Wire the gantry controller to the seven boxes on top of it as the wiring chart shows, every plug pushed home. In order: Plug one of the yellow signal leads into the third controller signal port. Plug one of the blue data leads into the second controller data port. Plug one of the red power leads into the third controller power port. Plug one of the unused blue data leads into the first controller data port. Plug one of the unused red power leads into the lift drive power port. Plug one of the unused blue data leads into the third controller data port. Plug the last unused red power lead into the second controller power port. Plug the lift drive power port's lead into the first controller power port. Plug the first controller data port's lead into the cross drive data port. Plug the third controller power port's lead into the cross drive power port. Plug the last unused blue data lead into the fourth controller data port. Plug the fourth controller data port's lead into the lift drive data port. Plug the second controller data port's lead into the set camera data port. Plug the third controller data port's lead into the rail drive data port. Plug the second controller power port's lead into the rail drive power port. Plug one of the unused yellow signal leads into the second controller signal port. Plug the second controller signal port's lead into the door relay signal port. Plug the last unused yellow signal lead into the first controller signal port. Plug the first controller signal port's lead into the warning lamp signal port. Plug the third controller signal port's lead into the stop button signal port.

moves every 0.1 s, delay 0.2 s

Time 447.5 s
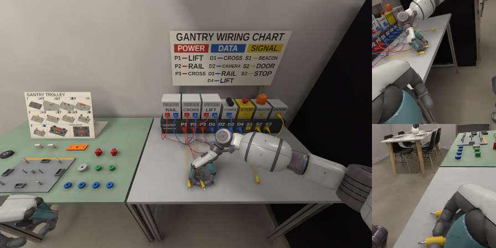C536 R519652328501580440400500498003t525540633i527572636m509554593e629593294 L398616272514597478414500448012t524465633i526419636m509446593e336539170 E500537

R499502500t500510496i502490495m500500497
Rt501516492i503484491m500499496
Rt501518491i503483491
Rt501518491m500500496
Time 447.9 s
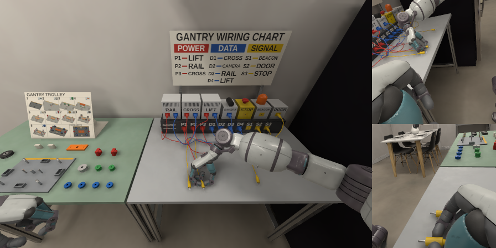C536 R519652328501580440400500498000t525541633i528569634m509554591e629593294 L398616272514597478414500448012t524465633i526419636m509446593e336539170 E500537

Rm500500496
Rm500500496
R500500500t501518491m500500496
R500497499
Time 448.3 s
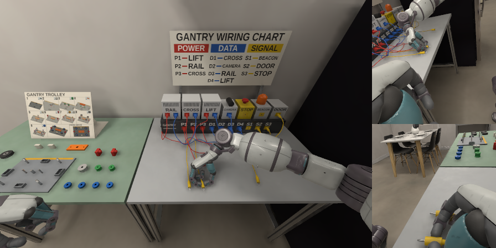C536 R519652328501580440400500498000t526542633i529569635m509554586e629593294 L398616272514597478414500448012t524465633i526419636m509446593e336539170 E500537

R501494499t501517491i501485491m500500496
R501489499t500512494i500488494m500500496
R500486499t500508496i500492496
R500488494500501500500t500508496m500501497
